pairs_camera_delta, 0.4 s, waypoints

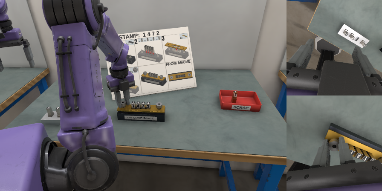R -81 28 836, 5 85 52, 89 -28 36, 24. L -459 -110 754, 5 85 52, 97 -17 19, 94. Camera 519, -5 -85 -52

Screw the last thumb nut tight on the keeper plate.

R: position x=+0 y=+0 z=+0 grip=+14 | L: position x=+0 y=+0 z=+0
